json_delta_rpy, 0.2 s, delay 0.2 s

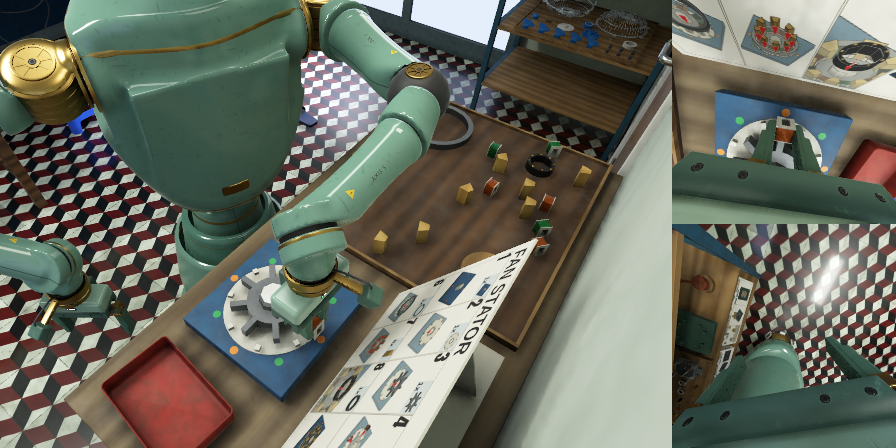R 247 -350 664, 0 0 -100, -50 -87 0, 110. L 556 -17 879, 0 0 -100, 39 -92 0, 23. Base. Camera 863 -155 1491, -57 33 -75, 48 88 1

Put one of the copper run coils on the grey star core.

{"left": {"position": {"x": -0.4, "y": 0.5, "z": -2.7}, "grip": 0.12}}
